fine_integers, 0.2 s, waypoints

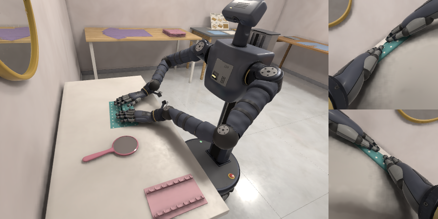R 564 -215 759, 47 12 -87, 86 14 48, 29, tips 55 104 74, 27 143 97, 4 153 102, -17 145 97, -40 123 85. L 581 -87 756, 38 -30 -87, -77 41 -48, 29, tips 56 -104 74, 27 -144 97, 4 -153 102, -17 -145 97, -40 -123 85. Base. Camera 799 629 1382, -40 -72 -57, -89 44 8
56390,-21524,75878,17968,21284,5821,2932,5518,10387,7390,2696,14341,9659,449,15298,10175,-1741,14463,9700,-4011,12295,8521,58122,-8703,75634,-14524,24830,-6997,2927,5564,-10409,7422,2662,-14358,9703,437,-15312,10214,-1739,-14464,9737,-3964,-12270,8524,0,0,0

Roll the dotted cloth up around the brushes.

58925,-22021,75870,17964,21118,5910,2942,5496,10394,7466,2704,14350,9648,474,15296,10245,-1734,14464,9697,-4007,12297,8518,61066,-9198,75732,-14529,24622,-7190,2978,5572,-10456,7456,2656,-14358,9704,431,-15323,10203,-1719,-14500,9700,-3963,-12279,8514,6,0,-4
